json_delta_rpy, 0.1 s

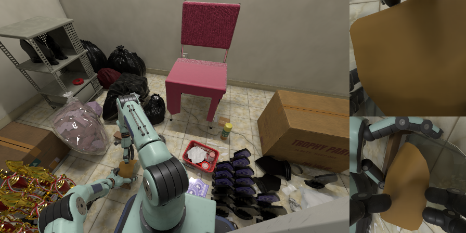R 425 -439 112, -28 63 -72, 26 -67 -69, 43, tips 0 -33 159, 15 32 160, -15 31 160. L 443 -367 28, -1 -59 -81, -100 4 -2, 133, tips 0 83 176, 15 -75 179, -15 -71 178. Camera -10 -76 1096, 17 -65 -74, -97 -26 0

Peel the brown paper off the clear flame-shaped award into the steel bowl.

{"right": {"position": {"x": 0.6, "y": 0.5, "z": 3.9}, "rotation": {"roll": 0.9, "pitch": 0.7, "yaw": 0.0}}, "left": {"grip": 0.78}}
